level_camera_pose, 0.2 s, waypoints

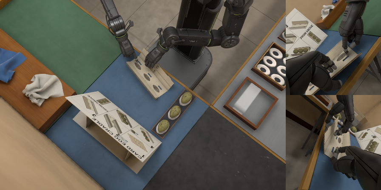R -60 1412 695, 2 100 -2, 49 -3 -87, 0, tips 28 66 79, 24 92 102, 5 34 54, -8 32 49, -18 31 46. L 54 1378 641, 0 100 0, 80 1 60, 29, tips 12 -18 104, 17 -60 106, 3 -60 106, -10 -60 102, -23 -63 92. Base. Camera 1419, 1 95 31, 100 -1 0
R485853424502600498549497413000t500500500i500500500m500500500r500500500l500500500 L513845410500600500580501560029t500500500i500500500m500500500r500500500l500500500 B500500500

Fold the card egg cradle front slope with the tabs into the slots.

R485854424500600500549500413000i499493502m500499500 L513845410500600500580501560019t500495500i500505500m500505500r500504500l500505500
